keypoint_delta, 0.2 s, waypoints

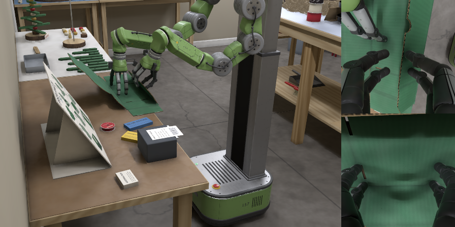R -253 717 1826, -8 100 -3, 38 0 -93, 123, tips 19 -69 146, 18 69 146, -18 67 147, -18 -67 147. L -135 665 1753, -41 91 9, 83 33 44, 25, tips 18 18 145, 18 -23 147, -18 -23 147, -18 26 147. Base. Camera 1574, 0 42 91, 100 -1 0

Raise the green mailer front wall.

R500519508509507474499494502t500513503i500494502m500500500r500500500 L485509493503502503496499499t500504501i500498500m500497500r500497499 B500500500
